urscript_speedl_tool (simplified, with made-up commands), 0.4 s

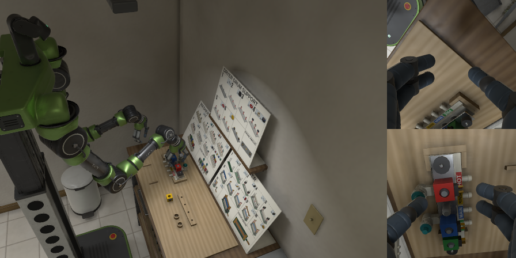R -49 1227 1165, -3 100 -3, -92 -4 -39, 57, tips 0 -37 145, 12 37 146, -12 37 147. L -266 1228 1355, 0 100 -1, 51 1 86, 39, tips 0 29 146, 12 -27 147, -12 -28 147. Base. Camera 1353, 2 65 76, 100 -4 0

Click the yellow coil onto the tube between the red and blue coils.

right: speedl(in_tool([0.195, 0.081, -0.049, 0.03, -0.02, 0.37]), a=5)
right: rq_move(140)
right: set_thumb([0.000, 0.000, 0.000])
right: set_index([0.000, 0.000, 0.000])
right: set_middle([0.000, 0.000, 0.000])
left: speedl(in_tool([-0.177, -0.121, 0.001, 0.00, 0.00, -0.43]), a=5)
left: rq_move(157)
left: set_thumb([0.000, 0.000, 0.000])
left: set_index([0.000, 0.000, 0.000])
left: set_middle([0.000, 0.000, 0.000])
set_base([0.000, 0.000, 0.000])
